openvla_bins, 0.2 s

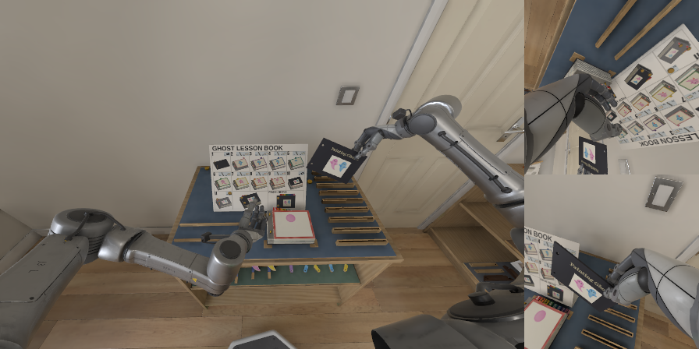R 347 -71 638, -42 76 49, -4 -56 83, 0, tips 17 43 134, 24 59 135, 6 57 135, -12 55 131. L -18 109 615, 25 -78 57, -29 -62 -73, 36, tips 14 -25 134, 26 -77 135, 7 -77 135, -11 -44 71. Base. Head -12 41. Camera 1464, 0 -75 -67

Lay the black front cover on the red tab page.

120 132 127 123 121 135 0 128 128 128 128 128 128 128 128 128 128 128 128 128 125 128 144 125 149 88 128 128 128 128 128 128 128 128 128 128 128 128 128 128 128 128 128
